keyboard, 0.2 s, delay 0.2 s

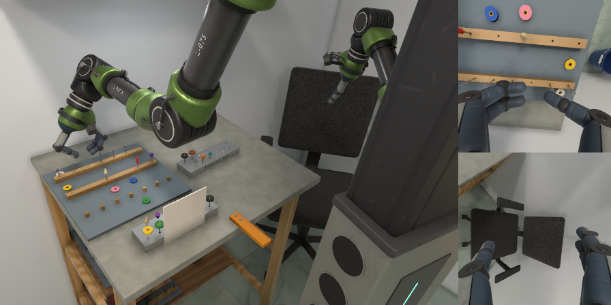R 359 368 1025, -16 65 74, -7 -76 65, 126, tips 0 -75 146, 12 74 147, -12 74 147. L -358 556 771, 1 100 0, -74 1 -67, 25, tips 0 22 130, 12 -20 131, -12 -20 131. Base. Camera 629, 5 55 83, 100 -9 0

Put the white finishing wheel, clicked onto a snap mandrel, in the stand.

L> a15 f13 s4 q3 z2
